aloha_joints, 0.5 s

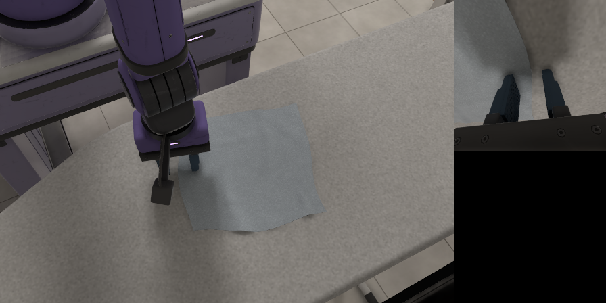R joints -9 37 6 146 12 -5 18, 561 19 893, 2 5 -100, -30 -95 -5, 32. Camera 885 -75 1468, -45 24 -86, 44 90 2
[-0.149, 0.651, 0.098, 2.545, 0.206, -0.083, 0.321, 0.34]

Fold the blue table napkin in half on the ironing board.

[-0.154, 0.654, 0.103, 2.537, 0.210, -0.080, 0.325, 0.23]
